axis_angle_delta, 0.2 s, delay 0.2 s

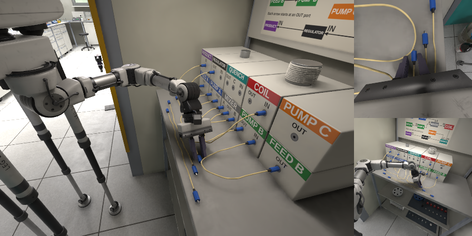R 756 59 20, 31 -43 -85, -81 -58 0, 24. Base. Camera 787 -355 454, -22 80 -56, 97 26 0

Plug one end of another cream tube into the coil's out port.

position: 0.2 -0.2 -0.3; rotation: 0.34 -0.30 0.89 0.1; gripper: 1.9
base: 0.0 0.0 0.0
